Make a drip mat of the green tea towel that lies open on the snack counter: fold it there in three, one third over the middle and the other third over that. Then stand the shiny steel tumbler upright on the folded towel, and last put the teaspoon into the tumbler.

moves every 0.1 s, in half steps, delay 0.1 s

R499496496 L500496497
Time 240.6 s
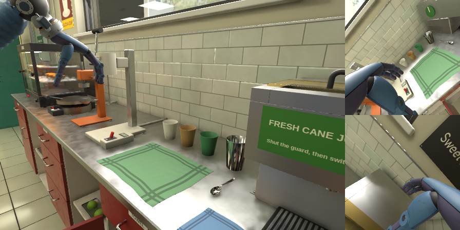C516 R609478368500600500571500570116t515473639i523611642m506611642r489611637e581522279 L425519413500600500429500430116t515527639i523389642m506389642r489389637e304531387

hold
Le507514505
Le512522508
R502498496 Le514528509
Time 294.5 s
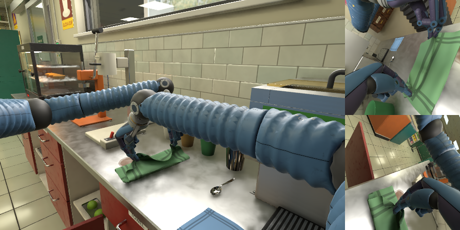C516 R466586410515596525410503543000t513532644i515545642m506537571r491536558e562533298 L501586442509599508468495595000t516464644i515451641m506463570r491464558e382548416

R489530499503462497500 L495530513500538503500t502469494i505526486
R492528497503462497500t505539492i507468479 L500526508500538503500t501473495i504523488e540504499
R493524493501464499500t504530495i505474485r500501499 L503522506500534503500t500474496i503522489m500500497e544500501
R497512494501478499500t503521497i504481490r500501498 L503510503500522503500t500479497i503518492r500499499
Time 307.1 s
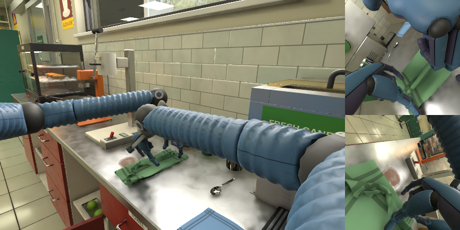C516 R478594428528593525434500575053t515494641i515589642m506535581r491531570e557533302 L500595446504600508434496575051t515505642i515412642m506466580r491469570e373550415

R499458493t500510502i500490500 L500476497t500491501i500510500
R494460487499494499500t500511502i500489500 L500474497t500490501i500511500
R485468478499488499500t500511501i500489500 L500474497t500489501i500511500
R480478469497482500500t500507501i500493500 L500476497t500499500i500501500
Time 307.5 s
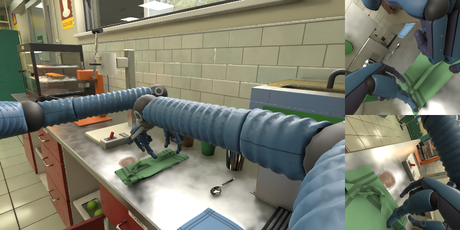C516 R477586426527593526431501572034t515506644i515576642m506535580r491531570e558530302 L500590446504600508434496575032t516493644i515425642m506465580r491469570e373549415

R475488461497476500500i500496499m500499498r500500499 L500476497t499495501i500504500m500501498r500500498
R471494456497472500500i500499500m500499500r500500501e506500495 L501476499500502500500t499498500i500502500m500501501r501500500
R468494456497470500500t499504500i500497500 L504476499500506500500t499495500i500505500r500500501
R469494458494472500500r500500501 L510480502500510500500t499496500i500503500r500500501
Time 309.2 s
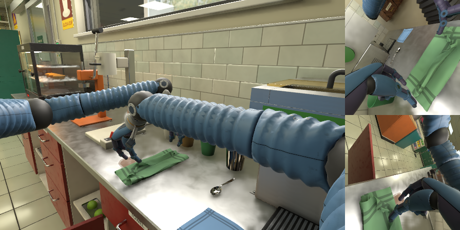C516 R465586410514594530407503536021t516515644i515565642m506536580r491531570e563532297 L503585448505600508443496582025t516488644i515431642m506464580r491469571e380547416

R514512495495470507500t499505500i500497500
R514514495495470507500t499505500
R512514495495476507500t499503500i500497499
R507514496t499504501i500495499m501499497r500501497
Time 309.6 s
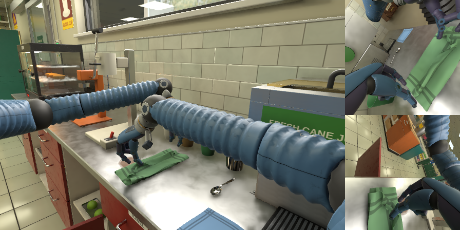C516 R468589409504596528401499516016t516518644i515562642m506536580r491531570e563540296 L503585448505600508443496582025t516488644i515431642m506464580r491469571e380548416

R503516497t499503500i500499500m501498500r500500501
R500516497t499503500i500498499m500499500r501500500
R500514497t499503500i500498500m500499497r500500498
R500512497t499501500i500502501m500499501r500500501
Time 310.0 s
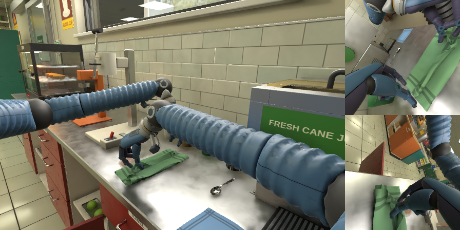C516 R468593409502596527401498513012t516520645i515559641m506536580r492532570e563544296 L503585448505600508443496582025t516488644i515431642m506464580r491469571e380548416

R500506497t499503500i500498500m500499501r500500501
Rt499500499i500503500
hold
hold
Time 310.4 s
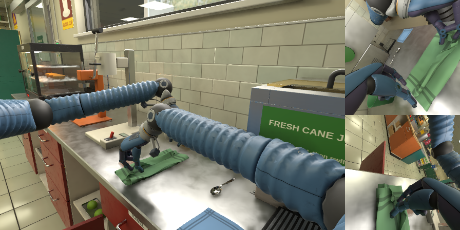C516 R468595409502596527401498513013t516520645i515560642m506536580r492532570e562544296 L503585448505600508443496582025t516488644i515431642m506464580r491469571e380548416

hold
hold
R499496496
hold
hold
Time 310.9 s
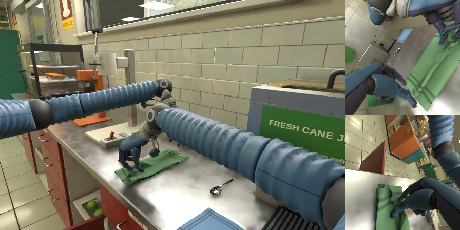C516 R468595409502596527401498513013t516521644i515562642m506536580r492532570e562544296 L503585448505600508443496582025t516488644i515431642m506464580r491469571e380548416

hold
R499496499t499504500i500497500
R496496498500500497500t499505500i500496500
Rt498505500
R496496496499500496500t498505500i499496500
R497496497499500496500i500496500
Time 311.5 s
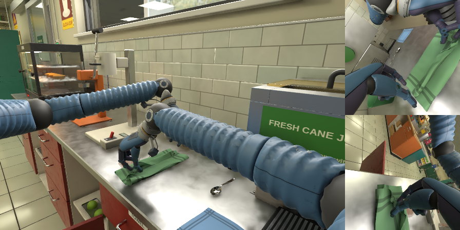C516 R468595409503596527401500513008t516524645i516559642m506536580r492532570e562543296 L503585448505600508443496582025t516488644i515431642m506464580r491469571e380548416

R496496498502502496500t499504499i500495500
R496496498502502496500i500495500
Rt499504499i500495500
R497496497499500499500t499505500i500495500e490494509
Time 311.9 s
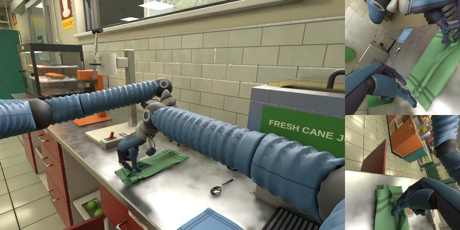C516 R467595409507596527401503514002t516528644i515553642m506536580r492532570e561541297 L503585448505600508443496582025t516488644i515431642m506464580r491469571e380548416

Rt499505500i500495500
Ri500495500
Rt499504499i500495500
Ri500494499
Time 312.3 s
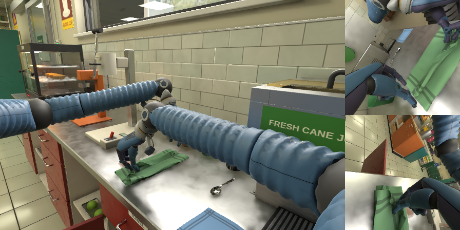C516 R467595409507596527401503514000t516530644i515548643m506536580r492532570e561540298 L503585448505600508443496582025t516488644i515431642m506464580r491469571e380547416

Ri500494499
Rt499505499i500494499
Rt499508500i501490496
Rt501525497i505477487m500499497r500500497
Rt502540492i508465477m500500496r500500496
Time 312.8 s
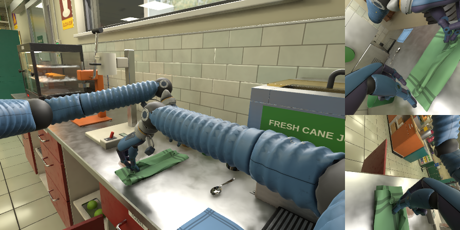C516 R467595409507596527401503514000t516530644i515545643m506536580r492532570e561540298 L503585448505600508443496582025t516488644i515431642m506464580r491469571e380547416

Rt503544490i509463474
Ri508464475m501500496r500500496
Rr500501496
R500494497m500500496
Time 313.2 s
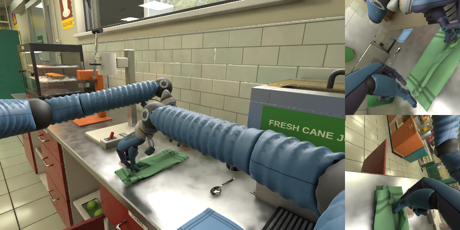C516 R467595409507596527401503514000t516532644i515545643m506537577r492532564e561540298 L503585448505600508443496582025t516488644i515431642m506464580r491469571e380547416

R499490496m500500496r500501497
R497484497r500501497
R494480497m500500496r499501497
R492476497r499501497
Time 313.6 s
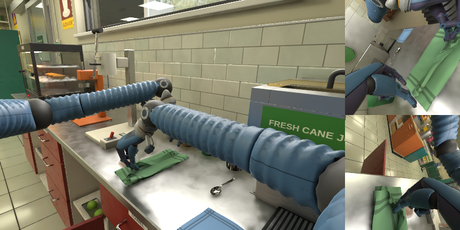C516 R466593409507596527401503514000t516532644i515545643m506538576r491533560e561539298 L503585448505600508443496582025t516488644i515431642m506464580r491469571e380547416

R485472492503500500500r500501498
R479470489506500500500m501500496r500502498
R479472489506500500500
R483478491504500499500
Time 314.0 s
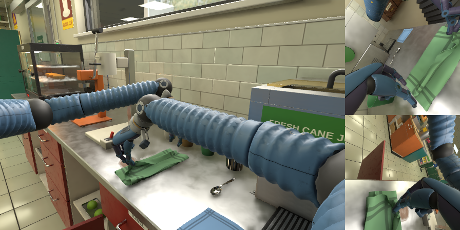C516 R462587408507595529401503514000t516532644i515545643m506538575r491535558e561537299 L503585448505600508443496582025t516488644i515431642m506464580r491469571e380547416

R492486494m500500496
hold
R500496497
hold
hold
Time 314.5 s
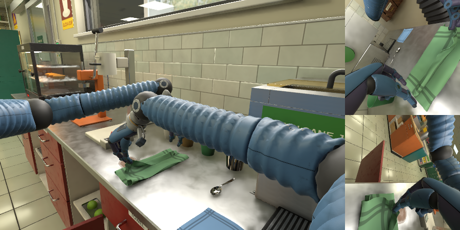C516 R461586408507595530401503514000t516532644i515545643m506538573r491536557e561536299 L503585448505600508443496582025t516488644i515431642m506464580r491469571e380547416

Rm500500496
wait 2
R496496496
R492494494m500500496
R486492491
R482490489e491494508
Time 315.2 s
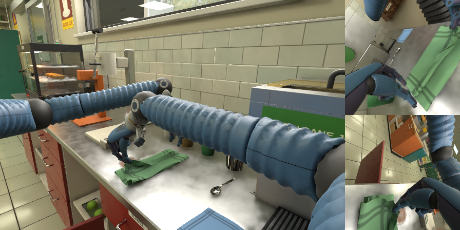C516 R460586407507595530401503514000t516532644i515545643m506539572r491536557e560535299 L503585448505600508443496582025t516488644i515431642m506464580r491469571e380547416

R481490488
R481490488
R483492491
R488492492
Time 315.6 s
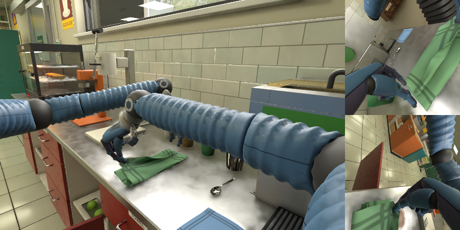C516 R456584406507595530401503514000t516532644i515545643m506539572r491536557e559533300 L503585448505600508443496582025t516488644i515431642m506464580r491469571e380547416

R492494494
hold
hold
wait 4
L495494483498498504500t499497500i500503500
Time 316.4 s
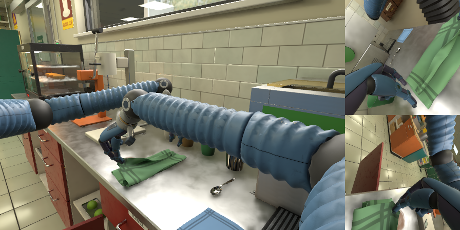C516 R455584405507595530401503514000t516532644i515545643m506539572r491536557e559533300 L503585448505600508443496582025t516488644i515431642m506464580r491469571e380547416

L490494468497498506500t499495500i500505500
L485494451494498508500i500505500e489498499
L481494441492498510500t499495500i500505500m500502501e483496499
L477494440494496511500t499495500i500505500
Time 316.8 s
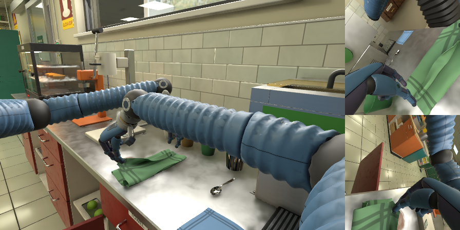C516 R455584405507595530401503514000t516532644i515545643m506539572r491536557e559533300 L500584440500600505442496582020t516485644i515436642m506464580r491469571e377546416

L473498441492496510500t499495500i500505500
L469500442494496508500t499495500i500505500
L464500446495494507500t499495500i500505500
L460500447496494504500t499495500i500505500
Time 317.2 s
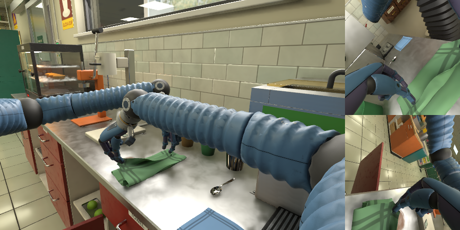C516 R455584405507595530401503514000t516532644i515545643m506539572r491536557e559533300 L494585428494600501440495580012t516481644i515442642m506465580r491469571e369547415

L460504450496494504500t499495500i500505500
L464508457496496504500t499495500i500506500e461498493
L470514468497498503500t499495500i500506500
L480522481499498501500i499506500
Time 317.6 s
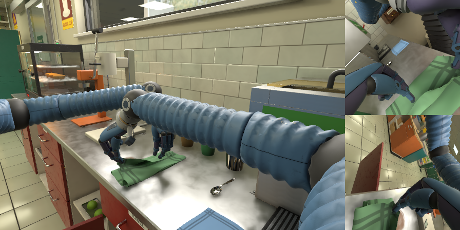C516 R455584405507595530401503514000t516532644i515545643m506539572r491536557e559533300 L486587418491600499437495578005t516477645i516448643m506465580r491469571e361546413

Rt503543491 L486528491t499496499i500506499
L490526498t499496499
L491522502t499496500i500504500
Rt503543490m501500497 L490512509501496499500t499495499i500504500
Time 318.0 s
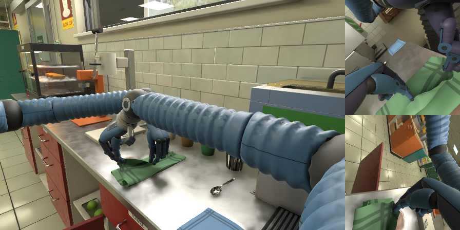C516 R455584405507595530401503514000t516532644i515545643m506539572r491536557e559533300 L483593417491600498437495577000t516472644i516455642m506465580r491469571e358548412

L489502518503496497500t499495499i500504500
Ri508463475 L488496522504496496500
L489496521504496496500t498495499
L493496522503494494500t498495499
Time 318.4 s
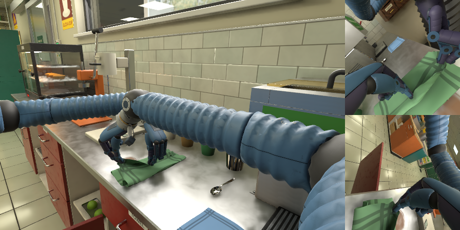C516 R455584405507595530401503514000t516532644i515545643m507539571r491536557e559533300 L481595422493600500434495575000t517469644i515456643m506465581r491469571e354547411

L500496521503494494500
L506496519507494493500t499495499
L512496516510492491500
L513496515512492489500t499495499
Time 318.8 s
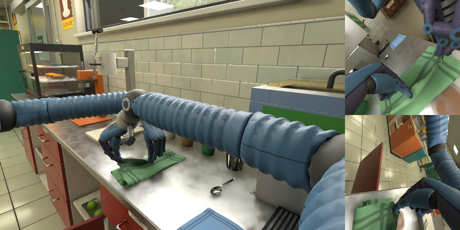C516 R455584405507595530401503514000t516532644i515545643m507539571r491536557e559533300 L481594427497600503431496572000t516467644i515455643m506465581r491469571e353547411

L513496515512492489500
L516496515510492491500t499495499
L516496515510492491500
L518496514510492491500e500498500
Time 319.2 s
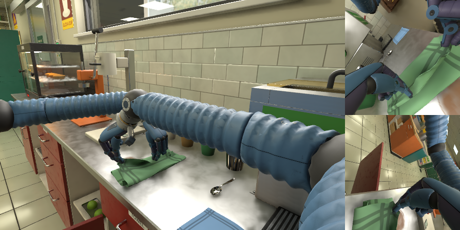C516 R455584405507595530401503514000t516532644i515545643m507539571r491536557e559533300 L485595431504599511426496567000t516467644i515455644m506465581r491469571e352548410

L515494513510492491500
L512494510509494492500
L508498506506496495500t499495500i501508497m500501499r500500499
L506496503t500483498i504519490m501500497r500500497
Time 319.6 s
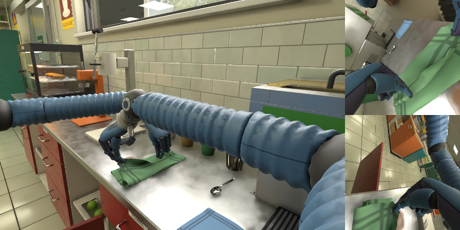C516 R455584405507595530401503514000t516532644i515545643m507539571r491536557e559533300 L488594435509598518423496563000t516467644i515455644m506465581r491469571e351547410

L503496500501500499500t501468495i506530482m501500496r500500496
Lt502457490i508536475m500500496r500500496
Lm500500496r500499496
Lt502458490i508536475m500500496r500499496
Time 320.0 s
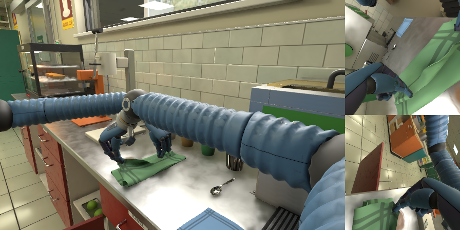C516 R455584405507595530401503514000t516532644i515545643m507539571r491536557e559533300 L489595435510598518423496563000t516465644i515457643m506465579r491468566e351547410

Lm500500496r500499496
Lm500500496r500499497
Lm500500497r500499497
R499498496504506499500 L500486497t501471495i505526483r500500499
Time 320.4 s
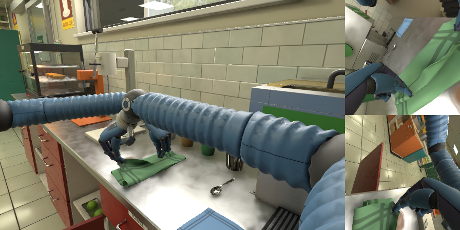C516 R455584405507595530401503514000t516532644i515545643m507539571r491536557e559533300 L489595435510598518423496563000t516464644i515456643m506464577r491467562e351547410

R497502497509512498500 L500472497t499501501i501496496m500501500r500501505
R494506500516520496500 L499456493t499527500i499473500m500502503r500501507
R494510503520526495500 L496448490t498532499i499468500r500501507
R492510500520524495500 L492456488501510504500i499472501r500501505
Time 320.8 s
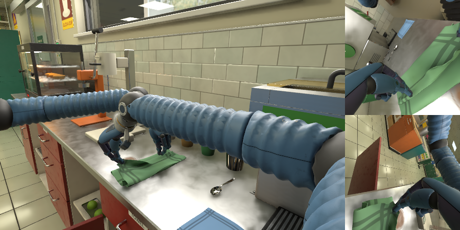C516 R455586406513592536403504525000t516532644i515545643m507539571r491536557e560531300 L489589435510598518423496563007t517476645i515441642m506466580r491468566e351545411

R493506498516518496500e494518503 L491472487502524509500
R497502500510510499500 L492486485502532511500t499504499
L491492484504536513500r500500501
L488492481504536513500
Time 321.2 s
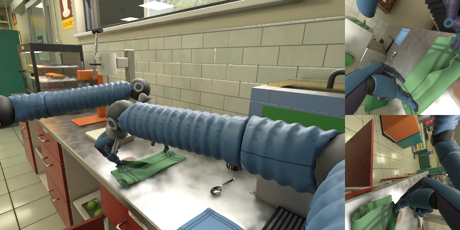C516 R454587407519588543407503536000t516532644i515545643m507539571r491536557e560533299 L486584432507598519435490576037t515496644i515421642m506466580r491469570e355544412

R499496496 L488492478504536513500
L487492480504536513500e527494508
L485492478504536513500
L485492478505536514500
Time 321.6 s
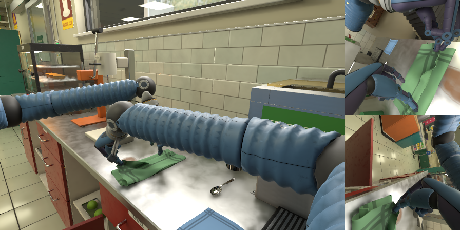C516 R454587407519588543407503536000t516532644i515545643m507539571r491536557e560533299 L483583429504598520459483590037t515496643i515421642m506466580r491469571e359543413

L488492478504536516500
L488492478502536514500
L487494480504536513500
L488496481504536513500
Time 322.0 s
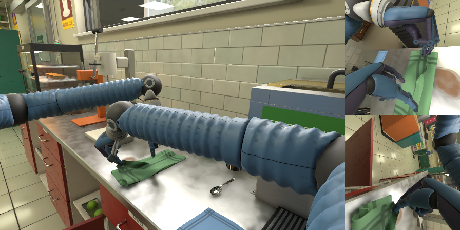C516 R454587407519588543407503536000t516532644i515545643m507539571r491536557e560533299 L480582425500598522486478597037t515496643i515421642m506466580r491469571e364542415

L491496484504536513500
L491506487502526511500
L489516485501512507500
L489526488500504503500
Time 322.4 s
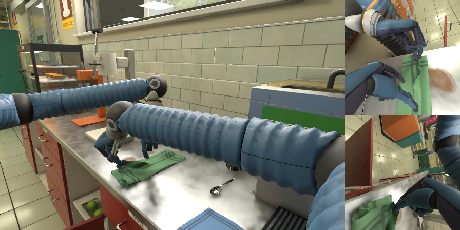C516 R454587407519588543407503536000t516532644i515545643m507539571r491536557e560533300 L478584422498597524510476597037t515496643i515421642m506466580r491469571e367543415

L492530494e492508497
L493530501e496504498
L495524507e496506498
L498516513
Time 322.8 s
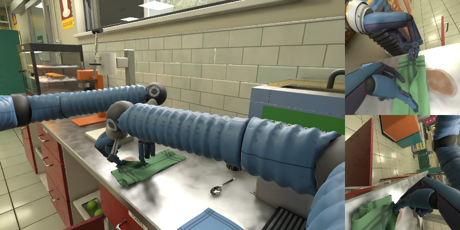C516 R454587407519588543407503536000t516532644i515545643m507539571r491536557e560533299 L476591422497597524511476597037t515496643i515421642m506466580r491469571e365544415

L499504520
L499496525
L499496525
L500496521
